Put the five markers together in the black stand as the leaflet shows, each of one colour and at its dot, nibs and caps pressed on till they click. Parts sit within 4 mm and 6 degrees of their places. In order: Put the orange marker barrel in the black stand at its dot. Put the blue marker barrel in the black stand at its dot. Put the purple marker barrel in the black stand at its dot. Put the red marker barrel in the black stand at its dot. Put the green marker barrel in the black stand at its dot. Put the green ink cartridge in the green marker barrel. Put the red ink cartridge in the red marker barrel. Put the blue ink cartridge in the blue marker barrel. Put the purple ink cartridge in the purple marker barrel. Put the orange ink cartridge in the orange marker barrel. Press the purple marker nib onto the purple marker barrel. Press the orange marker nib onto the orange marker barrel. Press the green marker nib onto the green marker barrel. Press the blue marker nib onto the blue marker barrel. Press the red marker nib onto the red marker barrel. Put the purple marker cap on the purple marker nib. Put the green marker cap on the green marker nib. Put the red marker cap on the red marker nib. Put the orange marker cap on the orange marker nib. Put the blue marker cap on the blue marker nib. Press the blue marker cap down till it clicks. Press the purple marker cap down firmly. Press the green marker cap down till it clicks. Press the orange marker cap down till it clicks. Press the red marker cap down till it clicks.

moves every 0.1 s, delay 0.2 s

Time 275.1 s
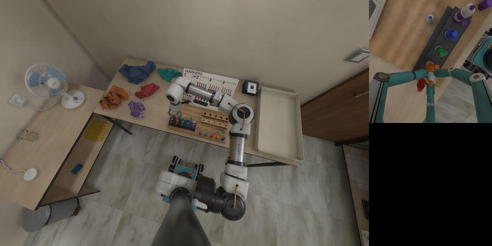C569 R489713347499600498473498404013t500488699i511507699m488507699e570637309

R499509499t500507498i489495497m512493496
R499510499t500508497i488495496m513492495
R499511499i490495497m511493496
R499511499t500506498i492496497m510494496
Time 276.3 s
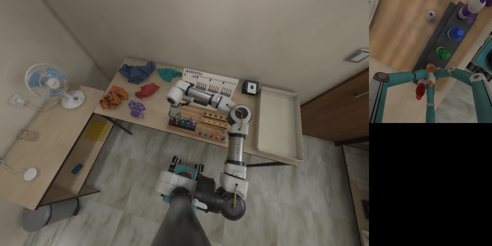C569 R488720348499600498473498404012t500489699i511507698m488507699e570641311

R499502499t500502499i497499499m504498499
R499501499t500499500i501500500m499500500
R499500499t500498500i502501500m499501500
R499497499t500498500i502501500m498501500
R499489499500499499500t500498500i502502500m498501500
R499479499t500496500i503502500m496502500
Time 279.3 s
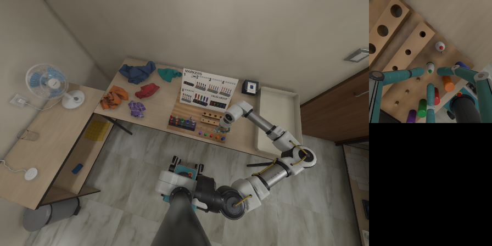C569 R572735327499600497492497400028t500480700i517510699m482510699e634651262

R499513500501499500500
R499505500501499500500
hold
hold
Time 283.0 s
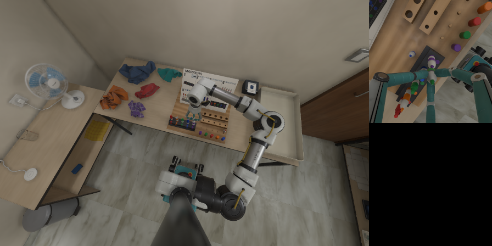C569 R516705340500600497480497402011t500490698i512508699m490506699e596634299

R473515506501503500500i483491493
R484513503
R493509501t500510497i484492494m514494495
hold
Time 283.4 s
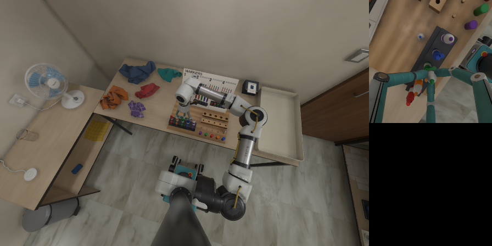C569 R502710343500600497476497403011t500489698i512507699m491506698e583636306

hold
Rt501508497i486492494m513494495
Rt501507498i487492495m512495496
Rt501506498i488493495m511496496
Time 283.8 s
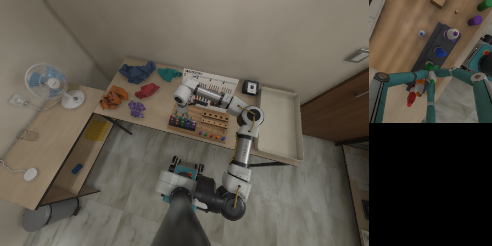C569 R500713344500600497475497403011t500490698i512508699m490506699e581638307

R497499501
R495500502t501506498m510496496
R495501502t501506498
R496502501t501506498
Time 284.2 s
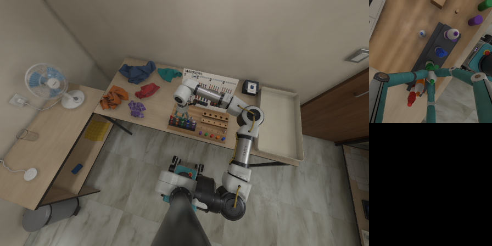C569 R499713344500600497475497403012t500489699i512507699m491507699e581638307

R498505500
R499508499t501507498i486493495
R499510498
R499511499
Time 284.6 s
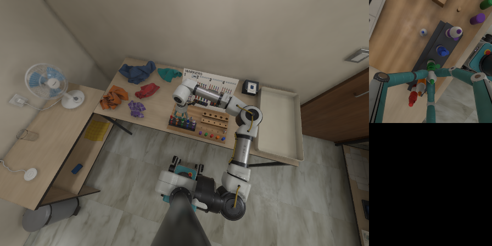C569 R499714345500600497475497403012t500489699i512507699m490507699e580638307

R499511499
R499511500t501506498i487493495
R498510500
R498508499t501506498i488494495m509496497
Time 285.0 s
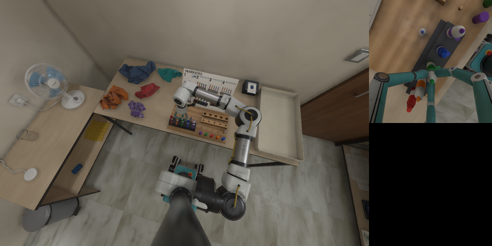C569 R499718345500600497475497403012t500489699i512508699m490507699e580640307

R498505499
Rt501507497i487493495m510495496
Rt501509497i483491493m513494495
Rt501511496i482490493m516492494
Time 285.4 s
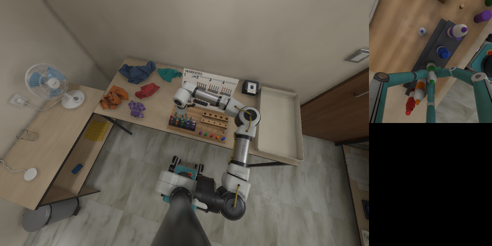C569 R498720345500600497475497403012t500489698i512508698m490507698e580642308

Rt501515495i478488491m520490492
Rt500517494i479487492m520487491
Rt500516494
R499503499t500510496i485491495m513491494
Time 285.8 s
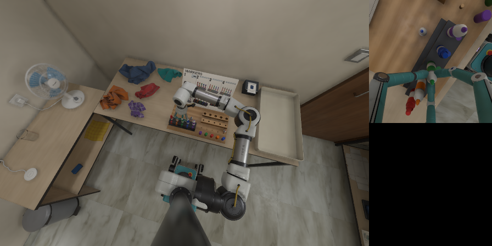C569 R498720345500600497475497403010t500490698i511507697m492506698e580642308

R499502499t500498499i497498499m501498499
R499501499t500490502i505503502m492503502
R499498500t500490502i507504502m490505502
R499491500t500492502i508505503m489506502
R499481500t500498500i507504502m496502500
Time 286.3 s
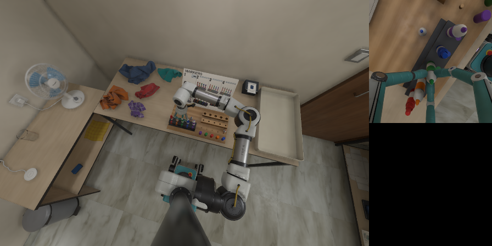C569 R498720345500600497475497403013t500486698i511506697m490505698e580642308

R501466501501499500500i501501501m500501500
R507456503i499499500m502499500
R522459511500498500500
R537473519
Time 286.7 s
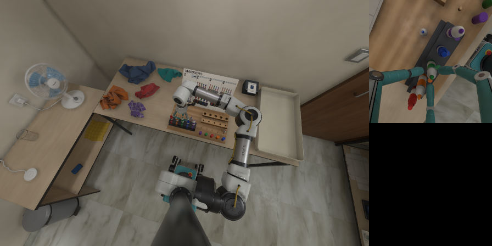C569 R499715345500600498475497403031t500479700i520511700m481511699e580639307

R543501521499498500500
R540527519500498500500
R528547513
R517555507500498500500
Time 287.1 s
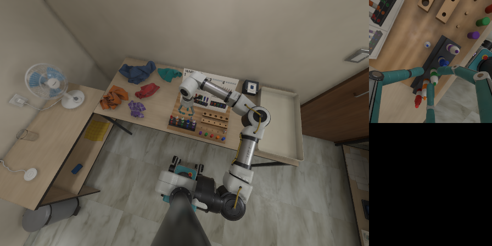C569 R509705351499600497477497403029t500479700i518510700m483510700e587635304

R507552503
R502544501501498499500
R500532500e500514501
R499522499e501509500
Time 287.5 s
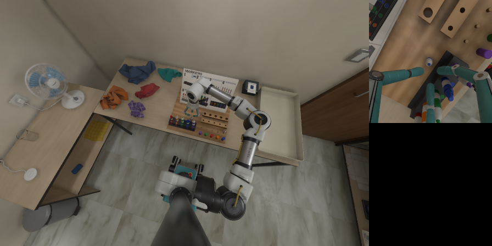C569 R517723354499600497479497402029t500479700i518510700m483510700e591645303

R499511499e499505501
Re501504500
hold
hold
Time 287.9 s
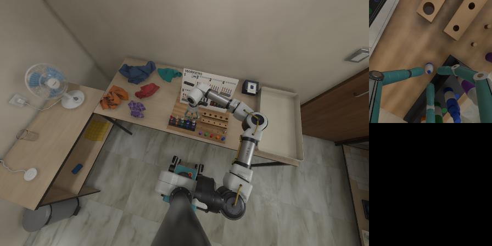C569 R518732355500600498480498402029t500479700i518510700m483510700e591649304

hold
R499501501
R498503502
R498508502
R498513500
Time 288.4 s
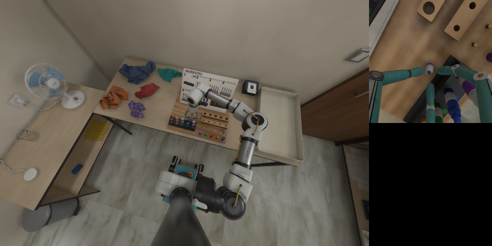C569 R517732355500600498480498402029t500479700i518510700m483510700e591649304

R499519499
R499522499
R499520499
R498515499
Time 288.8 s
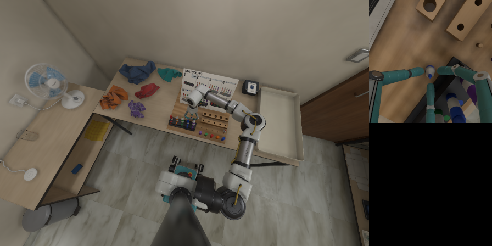C569 R517738355500600498480498402029t500479700i518510700m483510700e591651304

R498508499
hold
hold
hold
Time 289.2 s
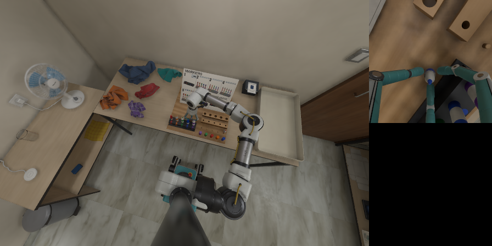C569 R517743355500600498480498402029t500479700i518510700m483510700e590654304

Rt500503500i496498500m502499500
Rt500505500i494497500m504498500
Rt500505500m504498500
Rt500505500i496498500m504498500
Rt500508498i489494496m510494497
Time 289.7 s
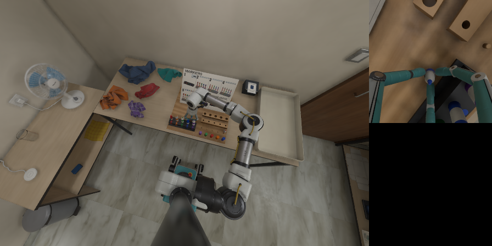C569 R517743355500600498480498402022t500482700i515508700m485509700e590655304

hold
R499498500i492495497
R499491499t500507498i492494497m508495497
R499482499t500508497i491493496m510494496
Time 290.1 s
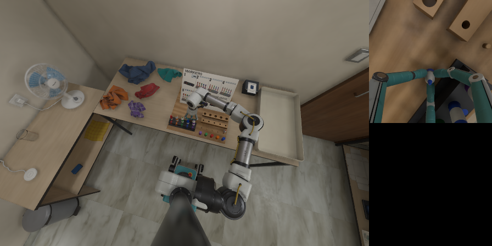C569 R517743355500600498480498402013t500487699i510506699m489507699e590655304

R499468498500501500500i489493495m511493495
R498456498500502500500t500509496i488492495m512493495
R497446497
R495441494499502500500t500512496i486491494m514491494
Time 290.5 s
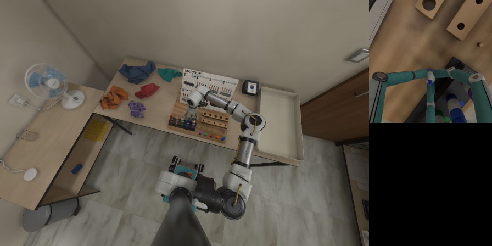C569 R517736355500600498480498402012t500487699i510506699m489506699e591652304

R491442487499502500500t500513496i484490493m515490493
R487449480499502500500t500514495i483489492m517489492e499471496
R483467473500502500500t500515495i482488492m518488492
R481486470500502500500t500516494i481487491m519488491
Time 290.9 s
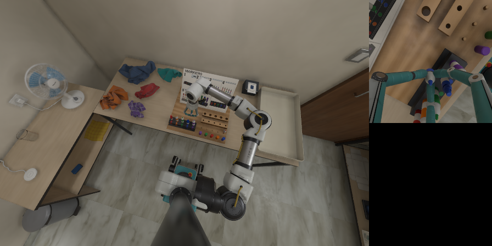C569 R515716352499600497477497403011t500487698i509506699m490506698e591642303

R485502475t500517494i480486491m519487491
R490508483499502500500
hold
Rt500516494i482486491
